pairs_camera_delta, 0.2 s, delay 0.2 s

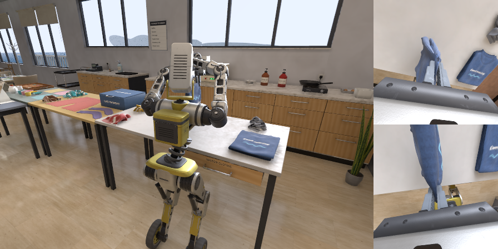R 5 -250 1340, 10 93 35, 92 5 -39, 9. L 93 -315 1505, 10 93 36, 92 6 -39, 8. Base. Camera 1448, 1 -93 -37

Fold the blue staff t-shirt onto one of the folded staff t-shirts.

R: position x=+41 y=-8 z=-11 rotation rx=-1.6 ry=-9.6 rz=-8.7 grip=-2 | L: position x=-10 y=-15 z=+8 rotation rx=-1.8 ry=-9.5 rz=-8.8 grip=-1 | base forward=+0 left=+0 turn_left=+0.0
